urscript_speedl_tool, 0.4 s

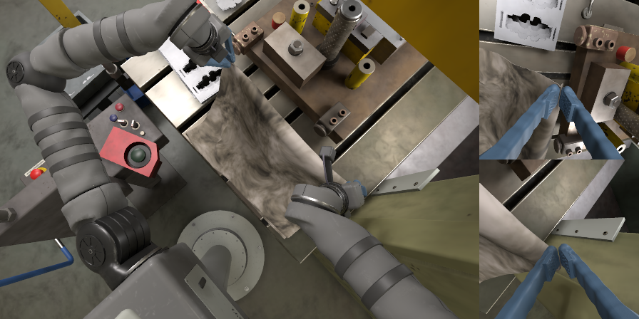R 275 670 58, 60 77 21, 77 -63 12, 1. L -31 668 396, 27 93 25, 69 -37 63, 1. Camera 947, 0 98 19, 100 0 0

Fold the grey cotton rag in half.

speedl(in_tool([0.008, -0.054, 0.103, -0.23, -0.03, 0.00]), a=5) # right
rq_move(248) # right
speedl(in_tool([0.001, -0.007, 0.115, 0.16, 0.01, 0.00]), a=5) # left
rq_move(252) # left
